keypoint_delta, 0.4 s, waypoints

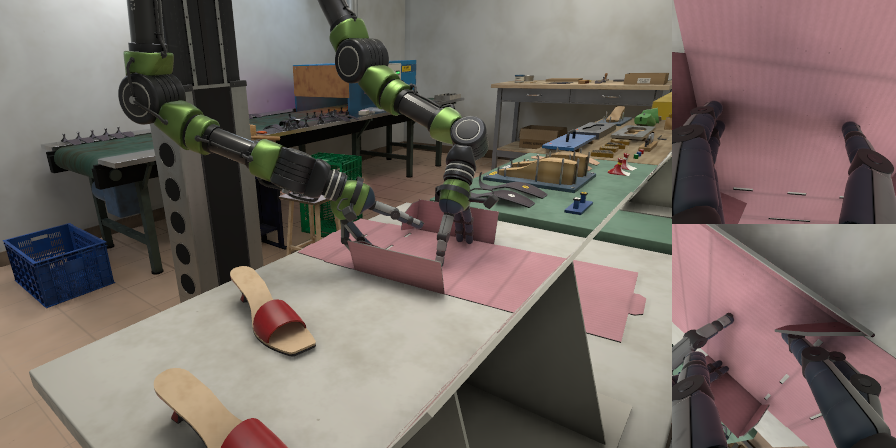R 74 371 878, 46 89 -1, -89 46 2, 98, tips 0 -93 136, 12 6 155, -12 37 147. L 238 397 919, 1 100 0, -56 0 -83, 126, tips 0 75 145, 12 -74 147, -12 -74 147. Base. Camera 1213, -1 34 94, 100 4 0

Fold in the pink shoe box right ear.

R493496520491510547481502497t500500500i500501500m500500500 L499504502503500507493501492t500498501i500503501m500503500 B500500500
